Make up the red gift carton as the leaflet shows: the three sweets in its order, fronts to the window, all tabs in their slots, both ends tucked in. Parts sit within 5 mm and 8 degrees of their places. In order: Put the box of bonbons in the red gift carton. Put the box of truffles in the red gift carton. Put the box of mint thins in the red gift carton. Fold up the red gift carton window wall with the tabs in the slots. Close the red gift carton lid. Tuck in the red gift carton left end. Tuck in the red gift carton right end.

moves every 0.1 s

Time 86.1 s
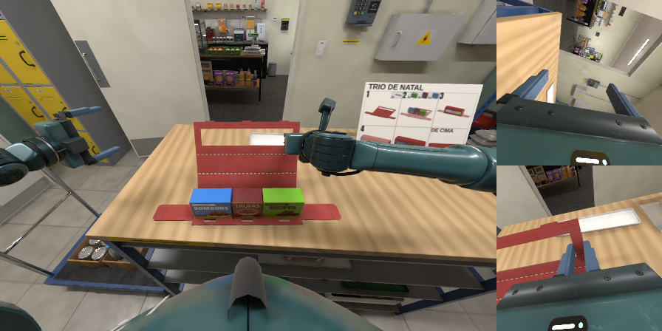C541 R536568358501544590600499499018e611545292 L399562361530515594499401517110e367537237 E500541

L512481506531515507500e501543513
L520485502530516512500
L528488499530518516500e506532523
L533499496527518518500
L537504494525519518500
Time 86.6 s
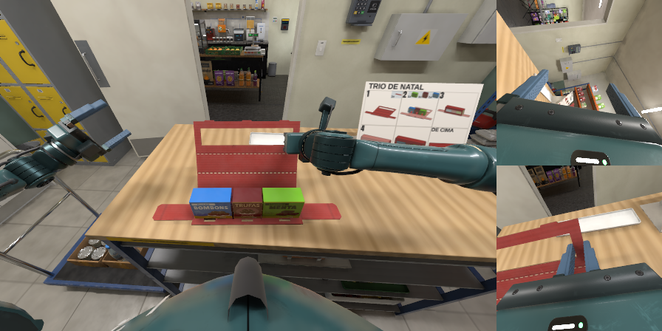C541 R536568358501544590600499499018e611545292 L410554362561474574514411457110e369555247 E500541

L540511492522520519500e512520529
L541516491519521519500
L539520490516521519500
L537525489514520518500
L533525489512519518500
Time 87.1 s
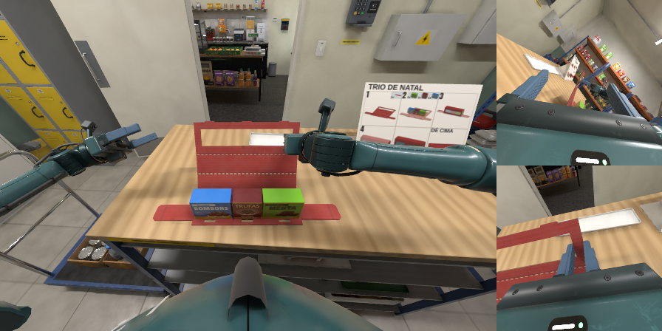C541 R536569358501544590600499499018e611545292 L431564357591480537517437424110e376565262 E500541

L529525489510519517500
L523523490508518516500
L518522491506516515500
L514519492505514513500
L511517493504512512500
